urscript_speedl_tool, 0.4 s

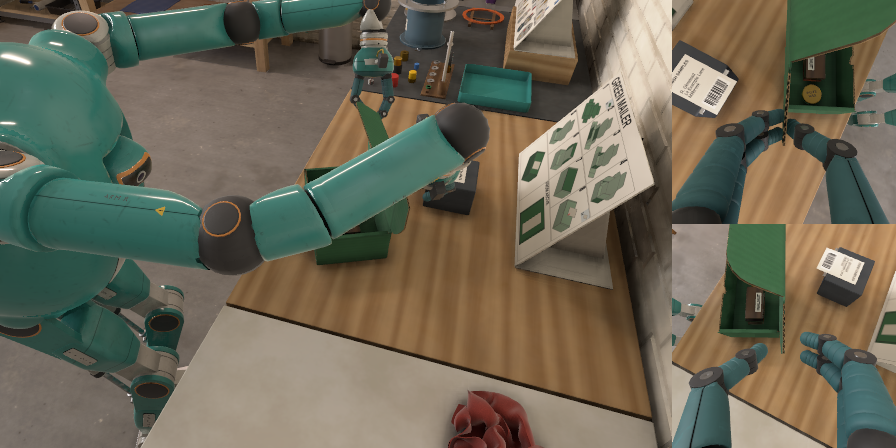R 138 515 613, -7 85 53, 98 -4 20, 36, tips 0 -27 145, 12 26 147, -12 26 147. L 90 561 930, 1 88 -47, -99 -6 -14, 0, tips 0 8 144, 12 -6 146, -12 -6 146. Base. Camera 742, 1 70 72, 100 -1 0

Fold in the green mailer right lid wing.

speedl(in_tool([-0.011, -0.001, 0.053, 0.14, -0.14, 0.17]), a=5) # right
rq_move(187) # right
set_thumb([0.000, 0.000, 0.000]) # right
set_index([0.000, -0.003, 0.000]) # right
set_middle([0.000, -0.003, 0.000]) # right
speedl(in_tool([0.000, 0.000, 0.000, 0.00, 0.00, 0.00]), a=5) # left
rq_move(255) # left
set_thumb([0.000, 0.000, 0.000]) # left
set_index([0.000, 0.000, 0.000]) # left
set_middle([0.000, 0.000, 0.000]) # left
set_base([0.000, 0.000, 0.000])
